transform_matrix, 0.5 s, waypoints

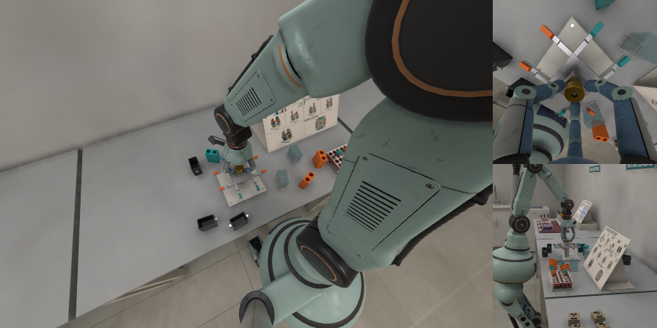R 304 85 137, 0 0 -100, 21 -98 0, 36, tips 0 -26 146, 22 13 146, -23 14 146. Base. Camera 32 182 665, 45 -21 -87, -42 -91 0
matrix: 0.978 0.207 -0.003 0.304 0.207 -0.978 -0.002 0.085 -0.003 0.001 -1.000 0.137; gripper: 0.036; thumb: 0.000 -0.026 0.146; index: 0.022 0.013 0.146; middle: -0.023 0.014 0.146
base: 0.000 0.000 0.000

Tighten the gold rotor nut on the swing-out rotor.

matrix: 0.286 0.958 -0.009 0.304 0.958 -0.286 0.002 0.085 0.000 -0.009 -1.000 0.137; gripper: 0.039; thumb: 0.000 -0.027 0.146; index: 0.024 0.013 0.146
